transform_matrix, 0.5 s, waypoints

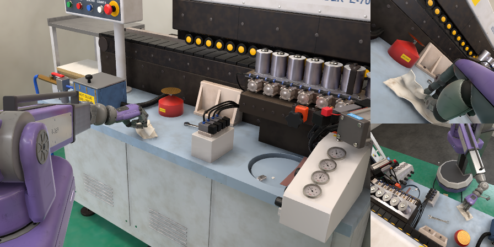R 299 736 62, 53 25 -81, 73 36 59, 0, tips 16 45 119, 24 57 122, 6 54 122, -8 28 64, -17 31 57. Camera 297 -590 669, 11 90 -41, 99 -11 2
matrix: -0.437 0.727 0.529 0.299 0.899 0.357 0.253 0.736 -0.005 0.586 -0.810 0.062; gripper: 0.000; thumb: 0.016 0.045 0.119; index: 0.024 0.057 0.122; middle: 0.006 0.054 0.122; ring: -0.008 0.028 0.064; little: -0.017 0.031 0.057

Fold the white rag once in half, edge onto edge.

matrix: -0.336 0.732 0.593 0.286 0.942 0.261 0.210 0.740 -0.001 0.630 -0.777 0.061; thumb: 0.017 0.055 0.115; index: 0.022 0.048 0.119; middle: 0.005 0.048 0.119; ring: -0.008 0.028 0.063; little: -0.016 0.030 0.058
